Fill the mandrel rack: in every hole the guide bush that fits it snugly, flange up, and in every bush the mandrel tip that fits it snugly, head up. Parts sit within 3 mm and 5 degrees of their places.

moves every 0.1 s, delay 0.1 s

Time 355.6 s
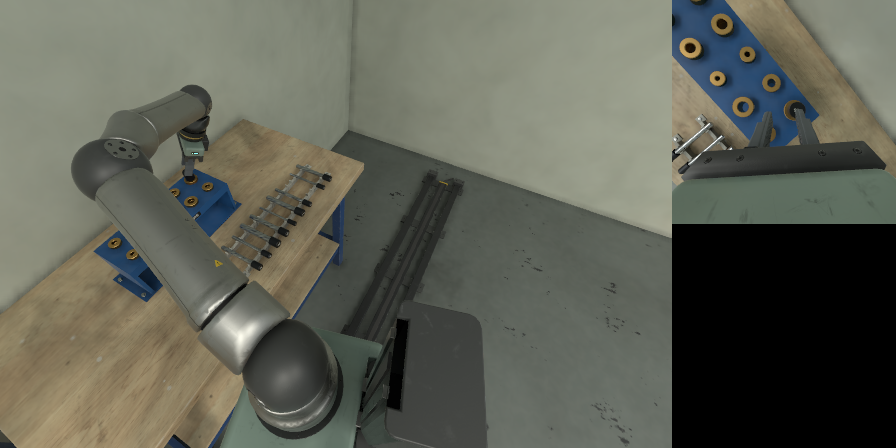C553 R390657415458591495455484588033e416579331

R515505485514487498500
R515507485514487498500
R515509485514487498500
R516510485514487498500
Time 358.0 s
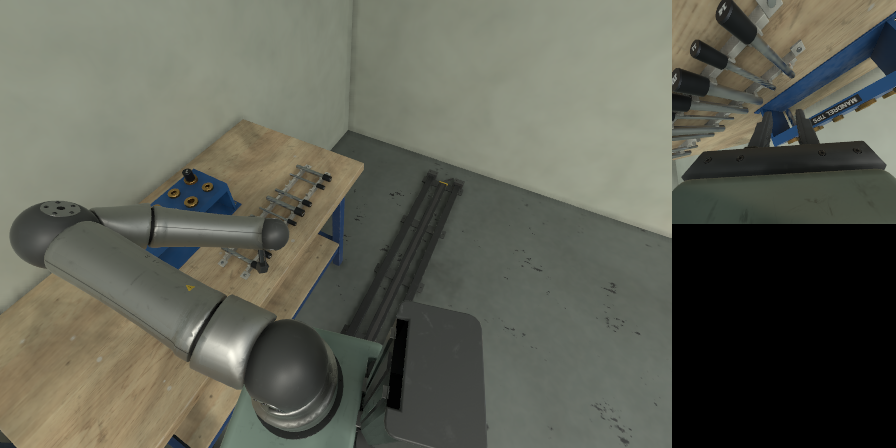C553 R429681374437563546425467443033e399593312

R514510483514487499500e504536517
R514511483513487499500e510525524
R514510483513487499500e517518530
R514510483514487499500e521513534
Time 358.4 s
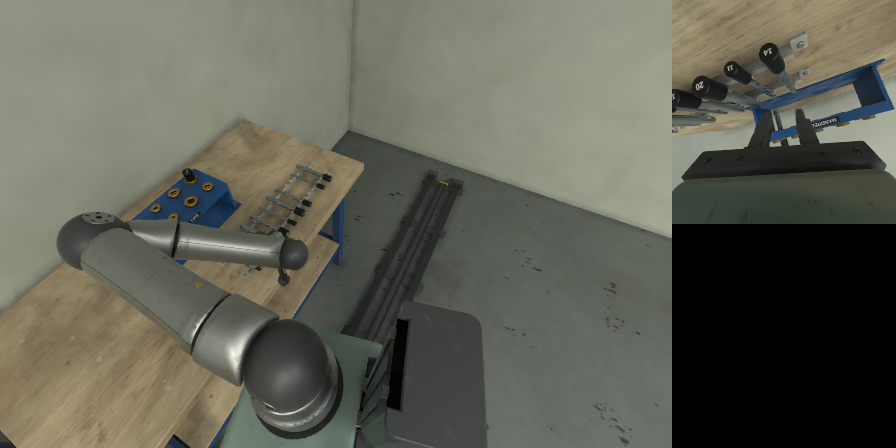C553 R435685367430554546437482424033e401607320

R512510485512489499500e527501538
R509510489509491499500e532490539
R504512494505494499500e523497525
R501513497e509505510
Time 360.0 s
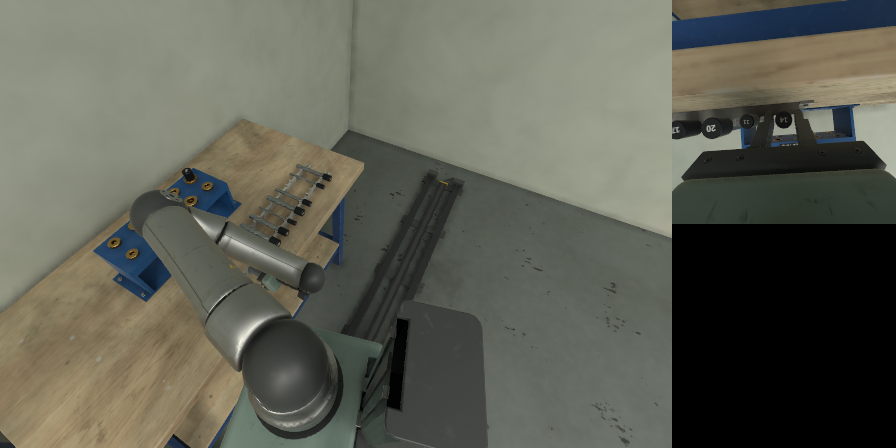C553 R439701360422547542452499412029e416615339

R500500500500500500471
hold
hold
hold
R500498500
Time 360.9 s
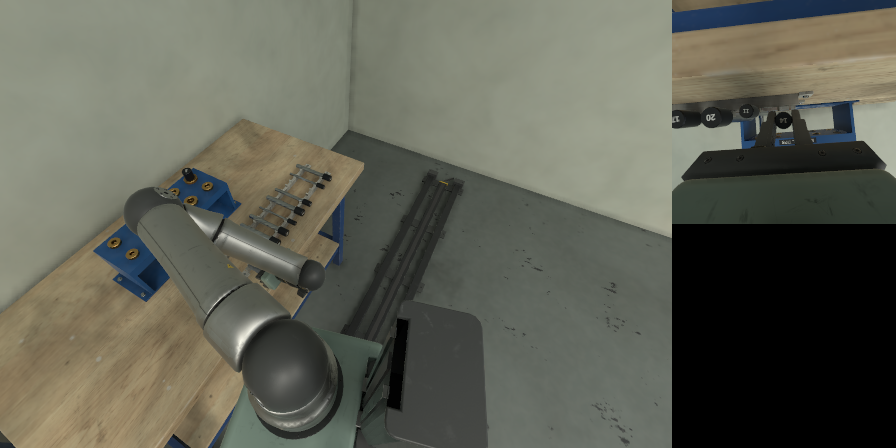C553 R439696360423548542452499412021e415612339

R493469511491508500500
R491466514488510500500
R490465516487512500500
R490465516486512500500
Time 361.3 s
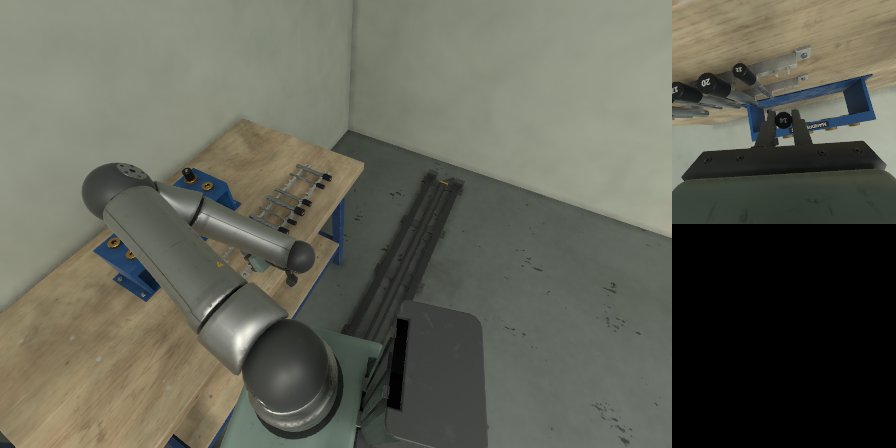C553 R436682366429555544441486421021e413592333

R490464515486512501500
R490464515487512501500
R490465515487512500500
R490466515486512500500
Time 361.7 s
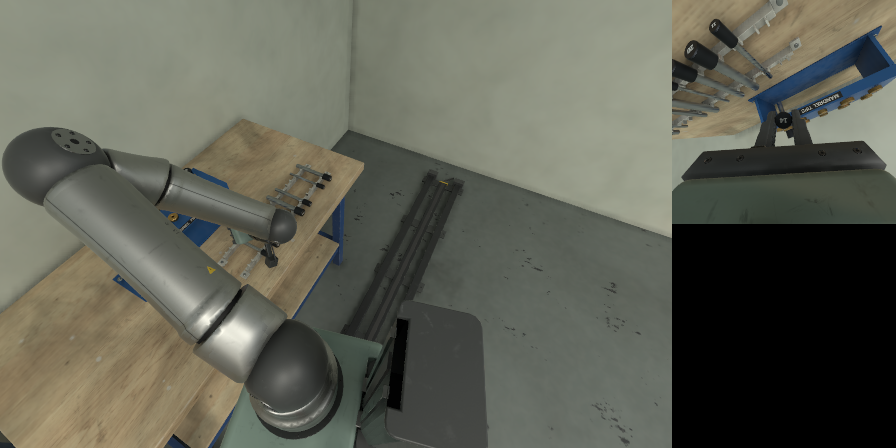C553 R432667372437564543427471438021e415565319

R490468515486512500500
R490471515487512500500
R490476515487513500500
R490480515487513500500
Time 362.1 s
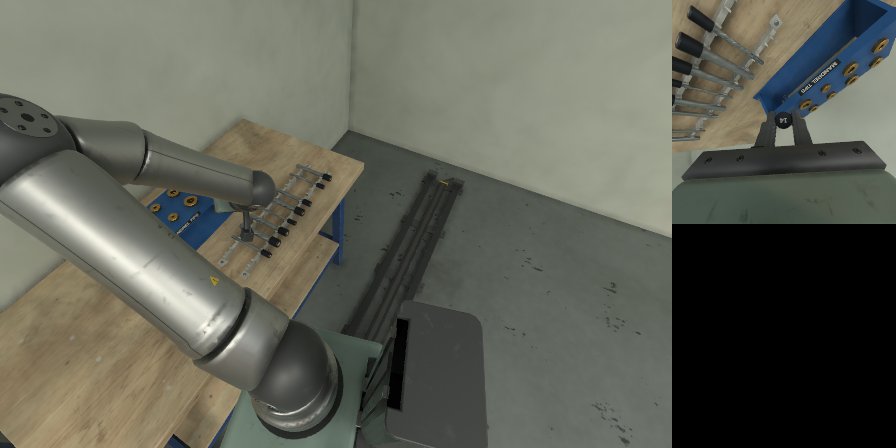C553 R427654379446574539417461460021e423546305

R489483515487512500500
R489484514487512500500
R489485514487512501500
R490485514487512501500
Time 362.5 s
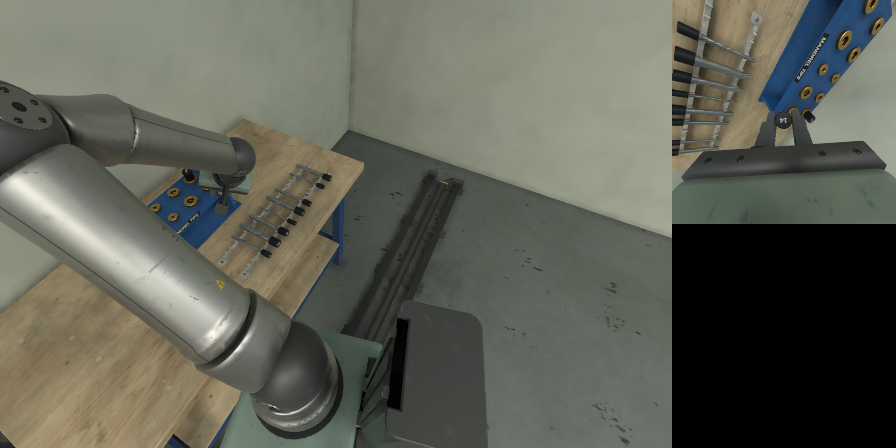C553 R423647385453582533412456485021e429540301

R490486514486513500500
R489487513486513500500
R489488513487512500500
R490489514487512500500
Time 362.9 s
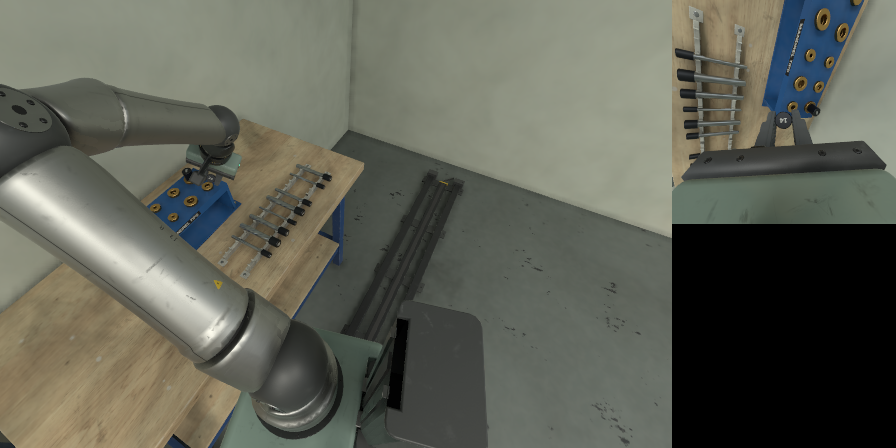C553 R418641391459588522411456511021e427542302

R489489514486513501500
R488490514486513501500
R489492514486512500500
R489492513487512500500
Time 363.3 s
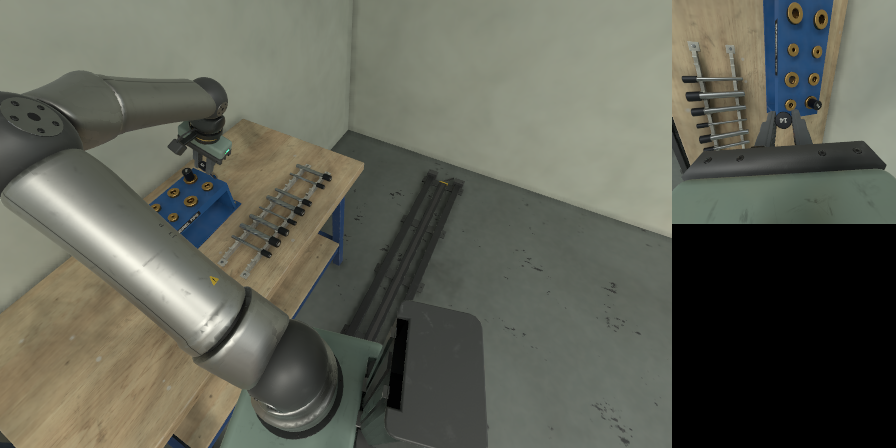C553 R413637397462592510416461537021e423547307

R489493513487512500500
R489493513486512500500
R488495514486512500500
R488495513487512500500
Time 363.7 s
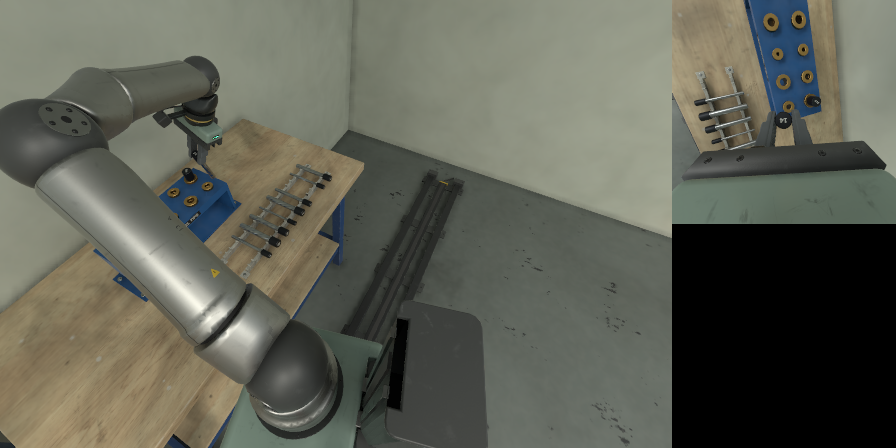C553 R408634403464593497424472559021e422555316

R488496513487512501500
R489497514486513501500
R489498514486512500500
R488498513487511500500
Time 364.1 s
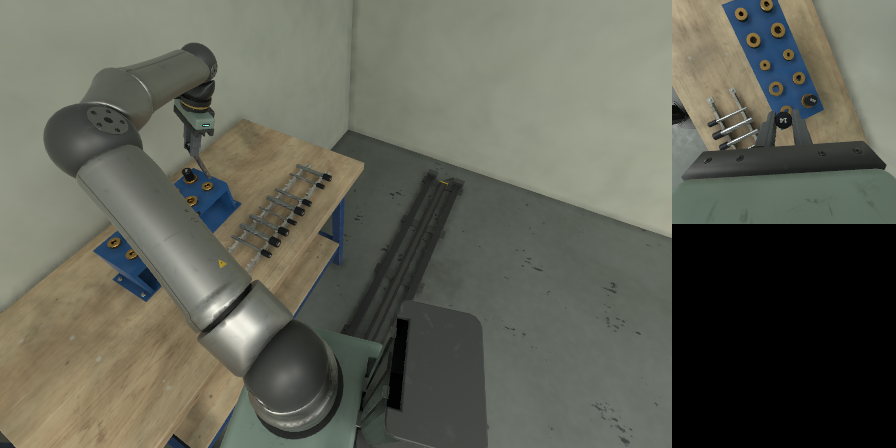C553 R403633409462591484437487577021e424563327

R490500510489510500500
R494503508492508500500
R496508504
R498512501
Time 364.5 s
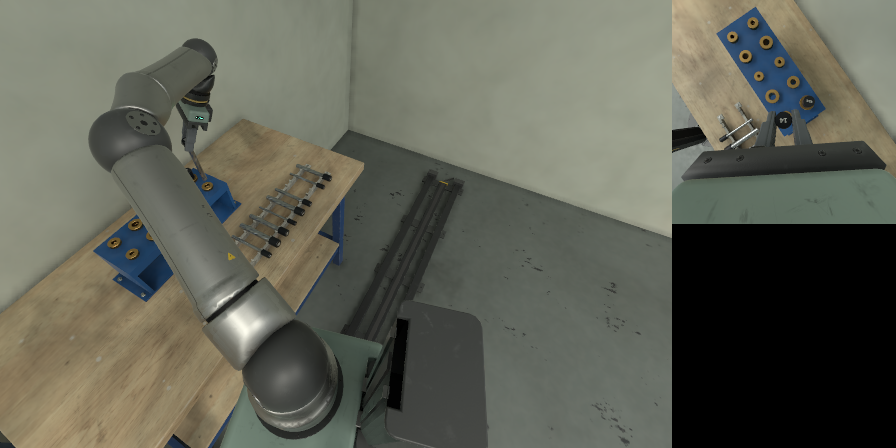C553 R399634413460588476447500585021e427571337

R500508500
R501502500500500500500
hold
hold
R501503500499500500500
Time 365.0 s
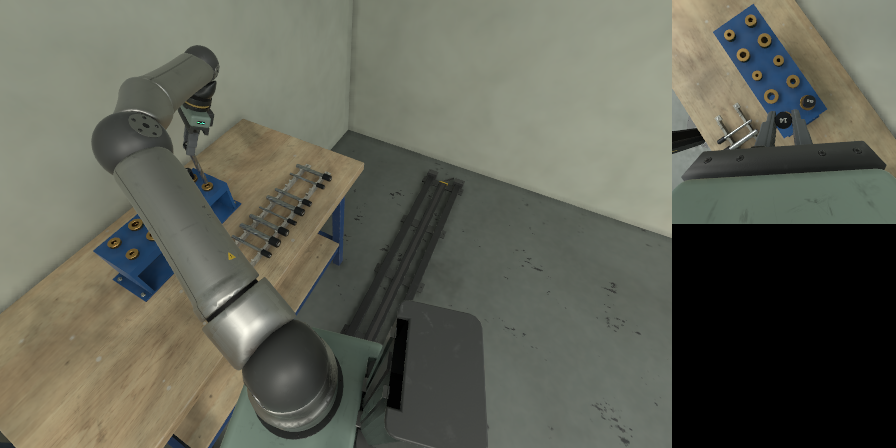C553 R399637413460588476448500585021e427572338

R501507499
R500509499
R500509499
R500514500
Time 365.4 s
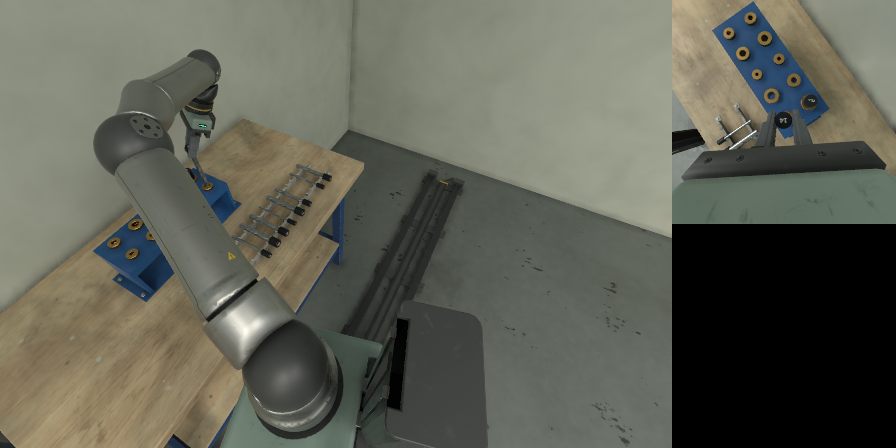C553 R399639413460588475448500585021e426573338

R500521500
R500530500
R500538500
R500541500
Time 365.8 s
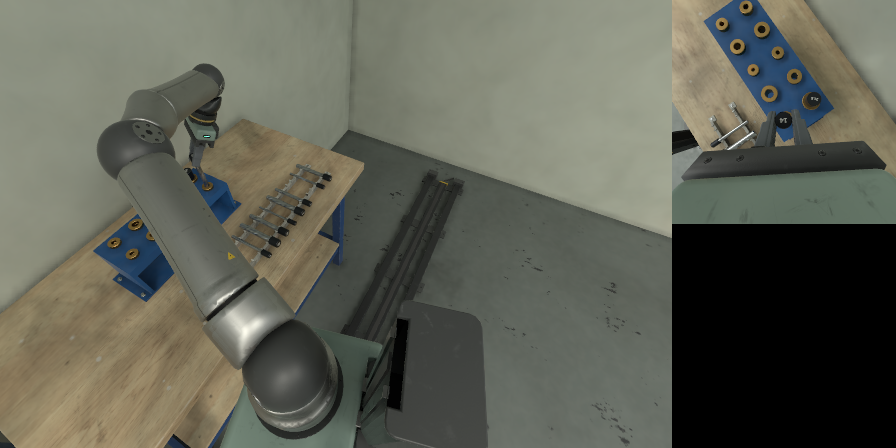C553 R399649413460588475447500585021e425577339

R500539499
R500531499
R500521500
R501512500
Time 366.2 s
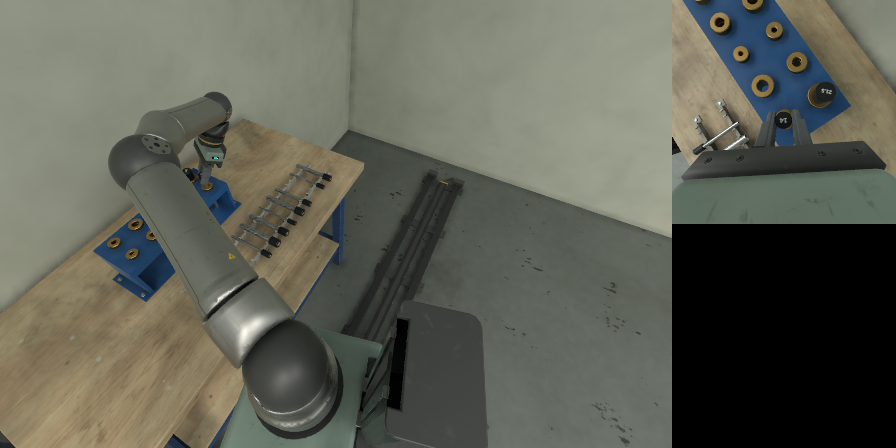C553 R399666412460588475448500585021e423585341

R500506500
hold
R500500500
hold
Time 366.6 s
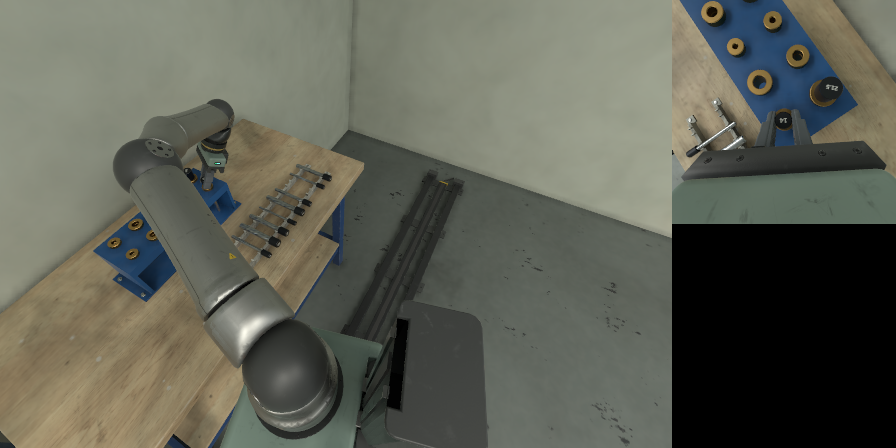C553 R399669413460588475448500585021e423587342

hold
R500501500500500500510
hold
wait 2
R500495500
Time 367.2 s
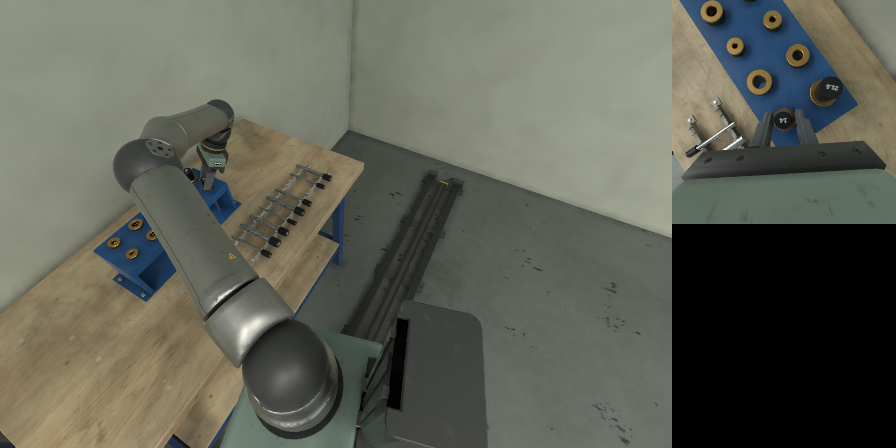C553 R399669413460588475448500585031e423587342

R500487500
R501480499500500500495
R502476498501499500500
R504479497504496500500
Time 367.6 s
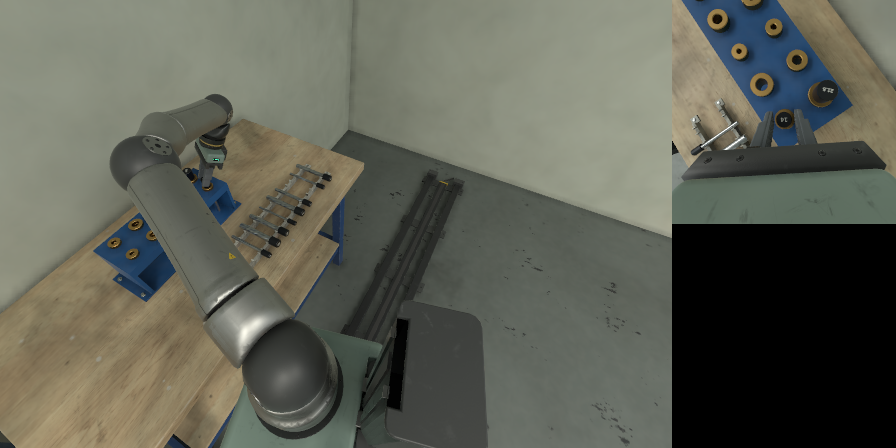C553 R399664412460588475448500585026e424584341

R508486494508493500500e491484485
R512492491511490500500
R513494490514488500500
R514497490515488500500
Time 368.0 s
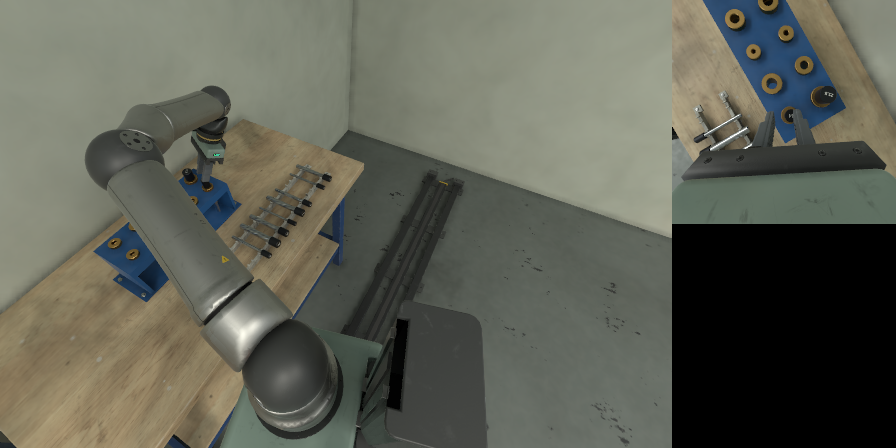C553 R403658410462590481439491579026e421577335

R514500489514488500500
R513503489514487500500
R513505489514487500500
R514508489514488500500
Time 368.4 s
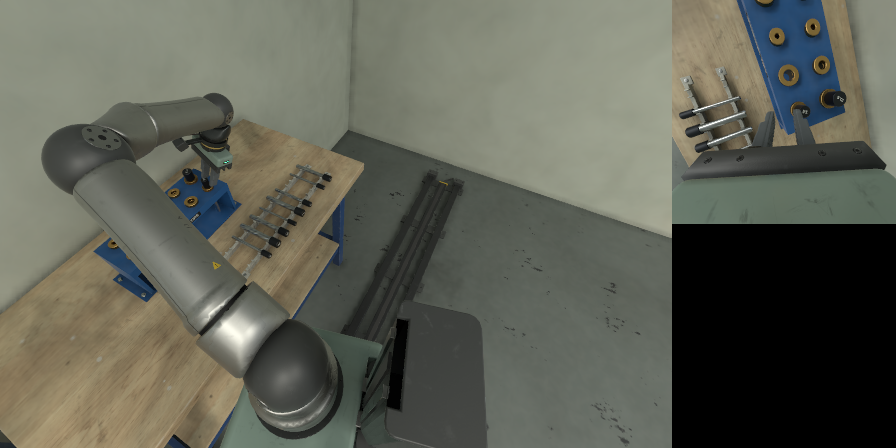C553 R409658405463593495426474562026e418569326

R514510489514488500500
R513511489515488500500
R513511489515488500500
R513511489514487500500
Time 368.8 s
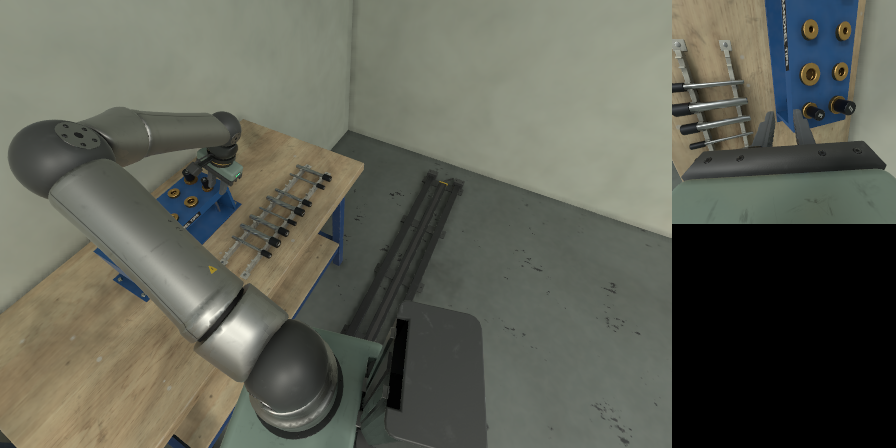C553 R415662400463592508417462541026e417563319

R513512489514487500500e500495494
R513512490514488500500
R513511489514488500500
R513511489515487500500
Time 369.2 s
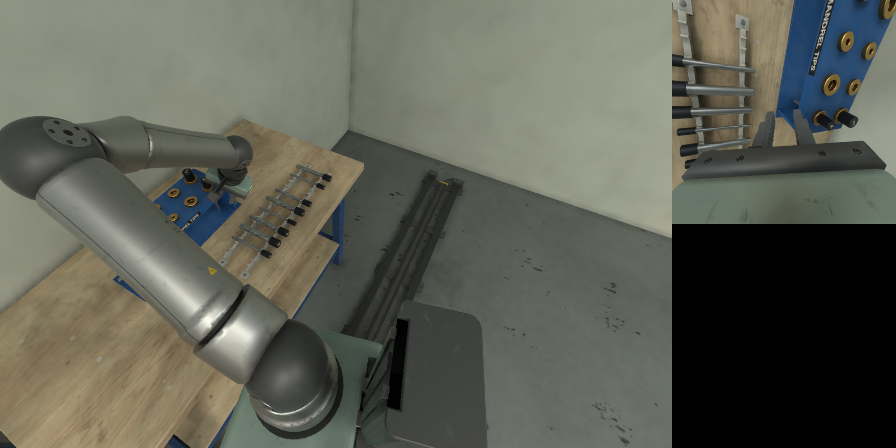C553 R420667396459589521411456515026e418560317

R512511489515487500500
R512511489514487500500
R512511488514487500500e493513505
R513511488514488501500e491517506
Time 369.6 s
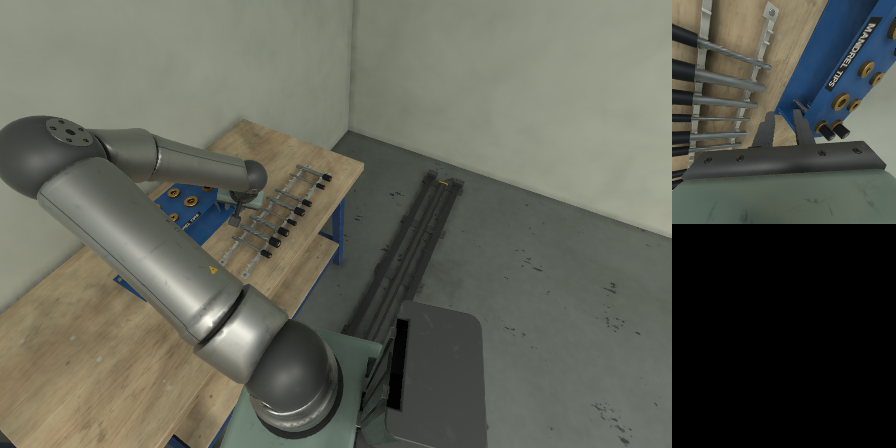C553 R426672391454583532411455488026e417561317

R512511488515488501500e493519509
R512511489515487500500
R512511488514487500500
R512511488514487501500
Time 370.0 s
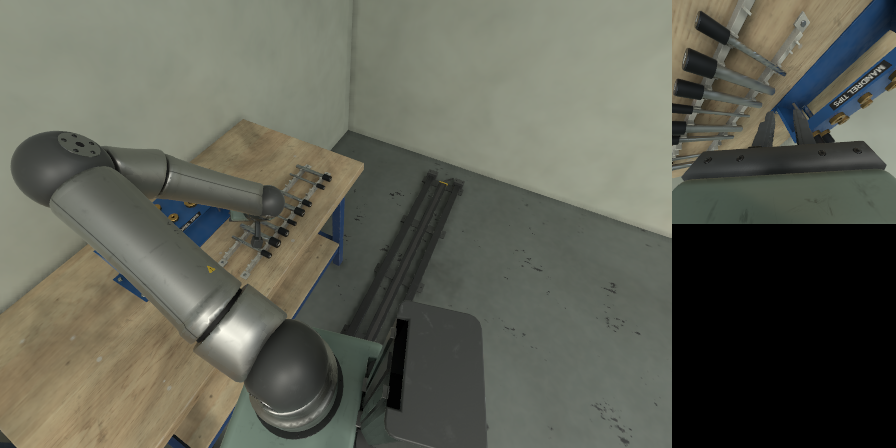C553 R431677386447575540416460462026e414569321

R512511488514488501500
R512511488514488500500
R512511487514487500500
R512511486514487501500
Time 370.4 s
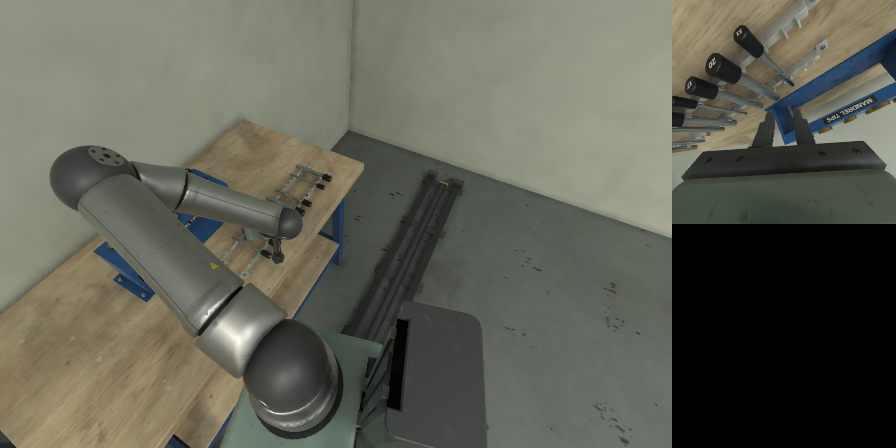C553 R437682380438565544426471440026e413581328

R512511487515487501500
R512510487515488501500
R512511487514488501500
R511511488513488501500
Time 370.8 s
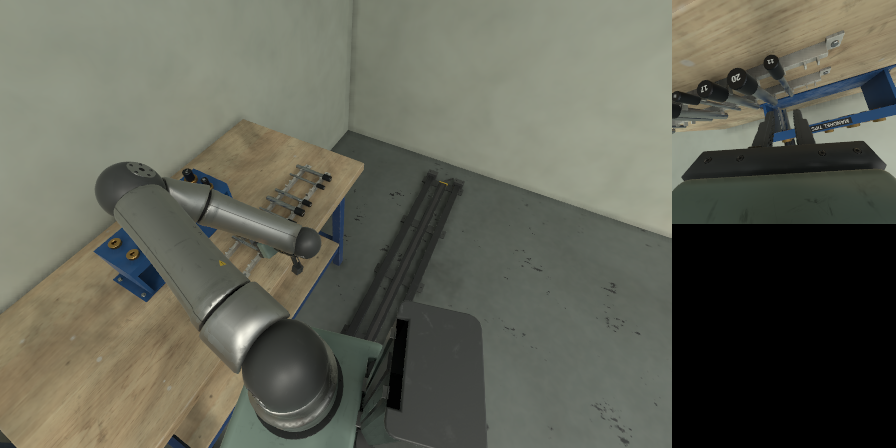C553 R442686374429555545440486422026e415596337

R509510490510490500500
R506511493507494500500
R503513497
R500511499
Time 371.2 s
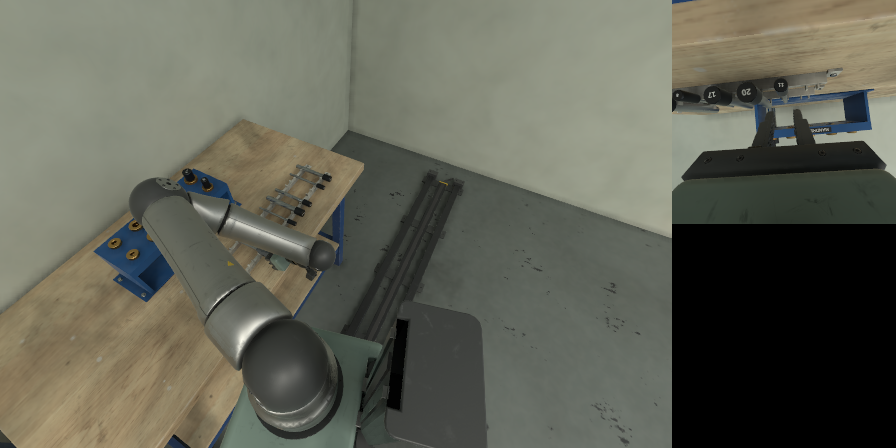C553 R446691370423547542451499413026e418610342

R499505500
R500502500500499500500
hold
R500500500500500500500
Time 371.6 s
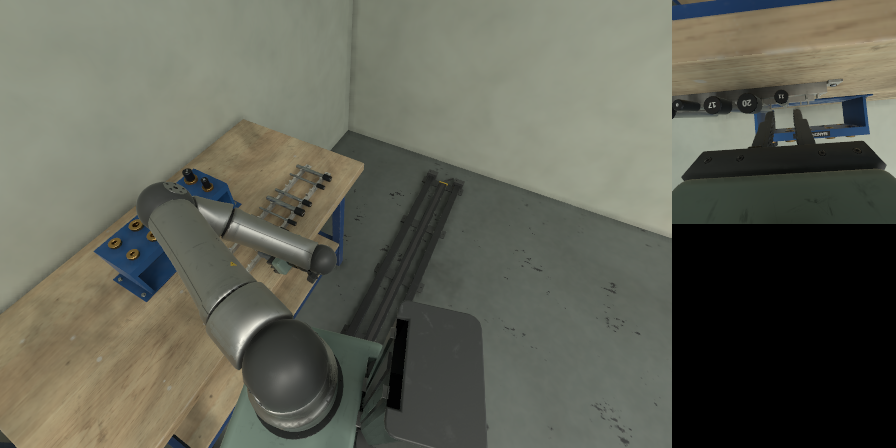C553 R446694370422547542452499412026e419613343

R499503500
R498509501
R497514502
R498516501
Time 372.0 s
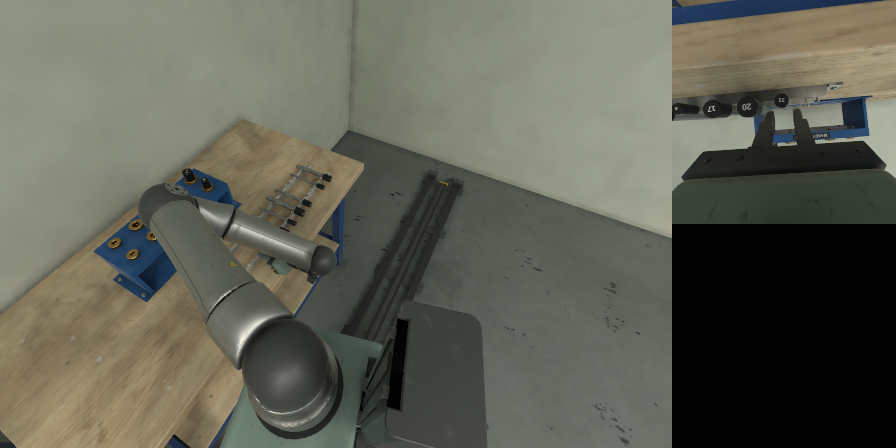C553 R446696370422547542452499412026e419614343

R500513500
R501507500
R500503500
hold
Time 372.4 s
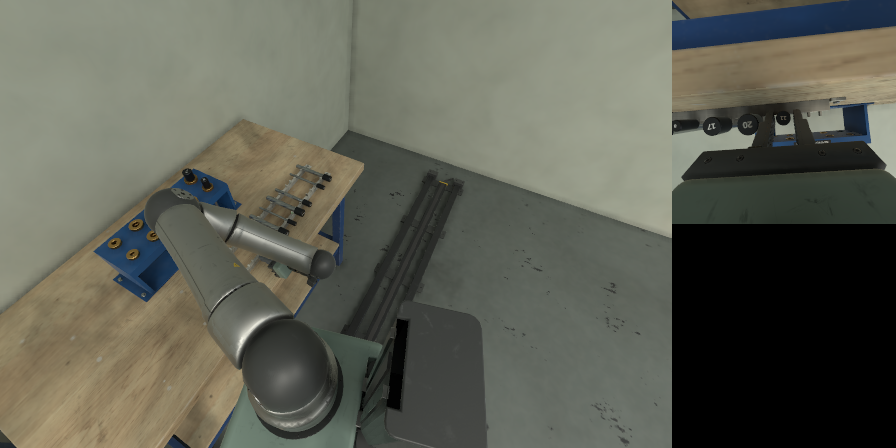C553 R445701370422547542452499412026e420618343

R500501500
R500500500500500500474
R500500500
hold
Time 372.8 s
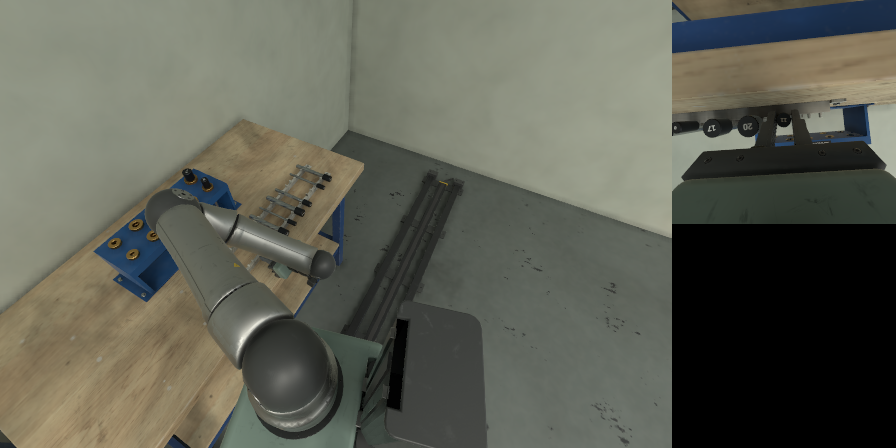C553 R445701370422547542452499412018e420618343

hold
R500499500
R500492500
R500483500
R497474499498502500500
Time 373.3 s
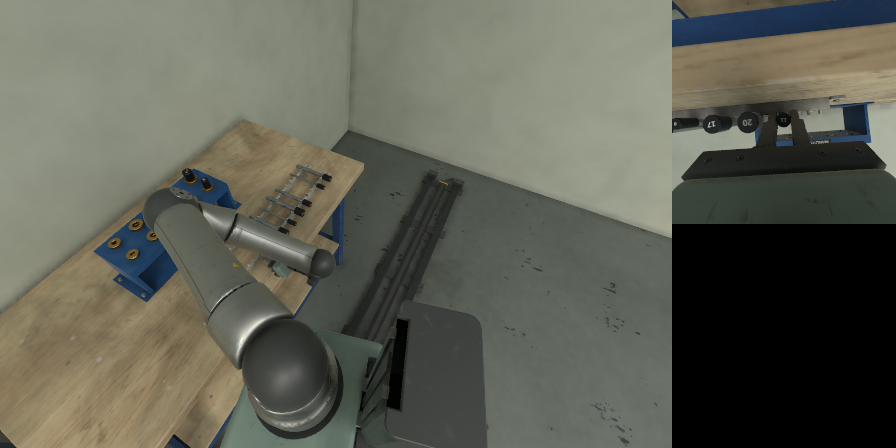C553 R445699370422547542452499412018e419617343

R493468499496504499500
R485464498492506498500
R479462497488509498500
R476460496486511497500
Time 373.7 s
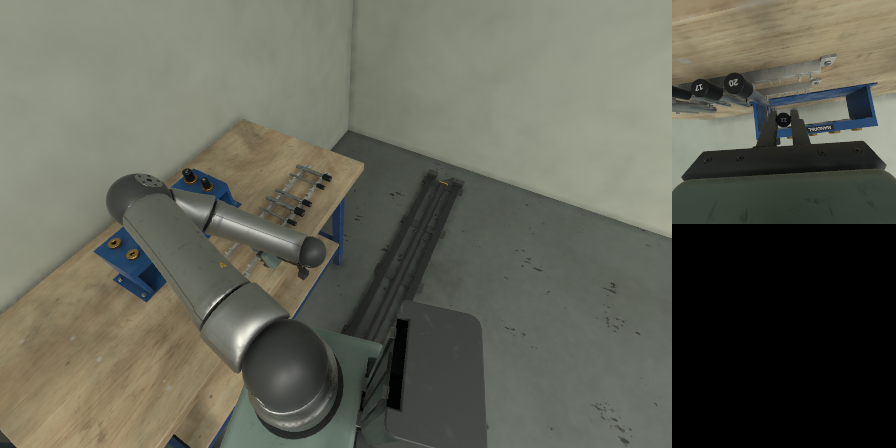C553 R441685369427553543446492416018e414602337

R477460496485511497500
R477460496485511497500
R477461496486511496500
R476462495486511496500
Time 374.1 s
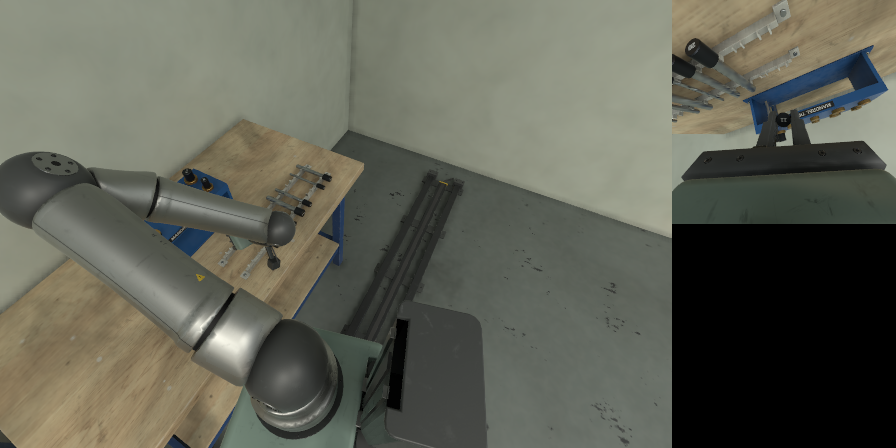C553 R431668368438567541432478431018e409571314

R476464495486511497500e517449443
R476470495485511497500
R476475495485511497500
R476479495486512497500
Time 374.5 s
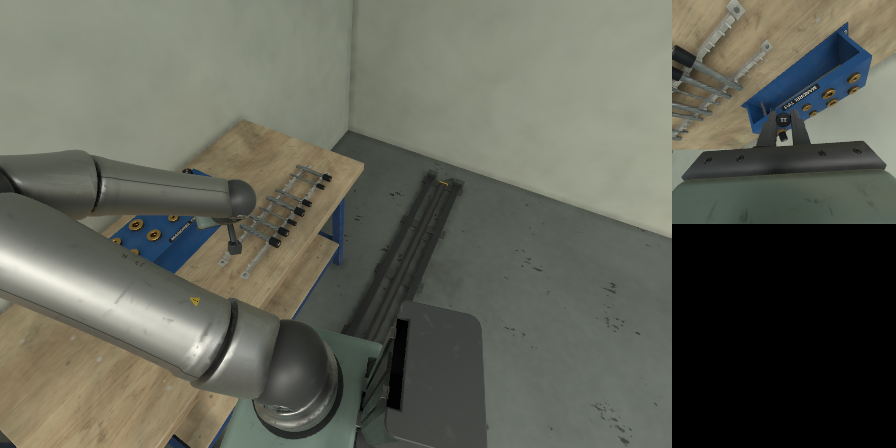C553 R420654365448579533420469449018e416548290

R476482495486512497500
R476483495486511496500e507492481
R476484495486511497500
R475485494486511497500
